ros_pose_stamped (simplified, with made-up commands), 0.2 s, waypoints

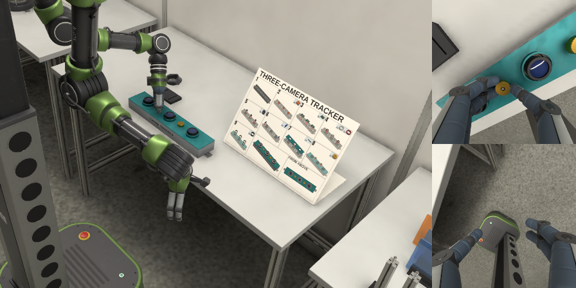R 165 -437 102, 0 0 -100, -80 -60 0, 73, tips 0 -46 145, 12 44 147, -12 45 146. L 468 17 60, 1 0 -100, -62 -79 -1, 16, tips 0 17 145, 12 -16 146, -12 -16 146. Base. Camera -489 -1139 1123, 58 51 -63, 71 -70 8
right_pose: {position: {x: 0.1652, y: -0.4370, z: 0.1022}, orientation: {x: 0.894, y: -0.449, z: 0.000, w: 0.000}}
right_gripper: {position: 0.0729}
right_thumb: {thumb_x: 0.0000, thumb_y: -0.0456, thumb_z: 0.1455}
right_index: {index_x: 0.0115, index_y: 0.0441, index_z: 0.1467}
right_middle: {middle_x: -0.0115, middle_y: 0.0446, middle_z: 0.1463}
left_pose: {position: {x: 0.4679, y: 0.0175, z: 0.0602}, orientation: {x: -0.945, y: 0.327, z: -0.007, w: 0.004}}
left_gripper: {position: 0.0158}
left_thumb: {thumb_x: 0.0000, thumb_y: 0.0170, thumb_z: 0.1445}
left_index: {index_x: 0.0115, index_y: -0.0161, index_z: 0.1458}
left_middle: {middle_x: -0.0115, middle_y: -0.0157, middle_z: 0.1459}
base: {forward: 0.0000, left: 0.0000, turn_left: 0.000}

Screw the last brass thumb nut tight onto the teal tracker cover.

right_pose: {position: {x: 0.1653, y: -0.4370, z: 0.1022}, orientation: {x: 0.894, y: -0.449, z: -0.001, w: 0.000}}
right_gripper: {position: 0.0727}
right_thumb: {thumb_x: 0.0000, thumb_y: -0.0452, thumb_z: 0.1455}
right_index: {index_x: 0.0115, index_y: 0.0444, index_z: 0.1467}
right_middle: {middle_x: -0.0115, middle_y: 0.0452, middle_z: 0.1461}
left_pose: {position: {x: 0.4677, y: 0.0180, z: 0.0606}, orientation: {x: -0.790, y: 0.613, z: -0.001, w: 0.004}}
left_gripper: {position: 0.0010}
left_thumb: {thumb_x: 0.0000, thumb_y: 0.0010, thumb_z: 0.1383}
left_index: {index_x: 0.0115, index_y: -0.0049, index_z: 0.1419}
left_middle: {middle_x: -0.0115, middle_y: -0.0052, middle_z: 0.1423}
base: {forward: 0.0001, left: 0.0001, turn_left: 0.000}
